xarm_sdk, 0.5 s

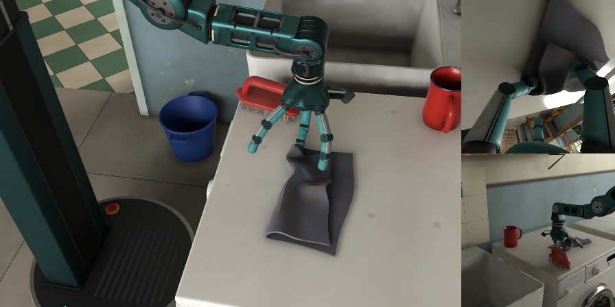R 580 -63 24, -7 -48 -87, -8 -87 49, 97, tips 0 -9 153, 57 33 157, -83 48 147. Camera 672 -850 807, -20 68 -70, 97 22 -7
arm.set_servo_cartesian([579.5, -63.1, 24.4, 150.9, 1.1, -6.0])
arm.set_gripper_position(558)
arm.move_thumb(0.0, -8.7, 152.9)
arm.move_index(57.3, 33.1, 156.5)
arm.move_middle(-82.8, 47.8, 147.1)

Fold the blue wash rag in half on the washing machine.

arm.set_servo_cartesian([579.5, -63.1, 24.3, 150.9, 1.1, -6.0])
arm.set_gripper_position(454)
arm.move_thumb(0.0, -0.7, 147.9)
arm.move_index(34.4, 19.7, 154.9)
arm.move_middle(-82.9, 47.6, 146.7)
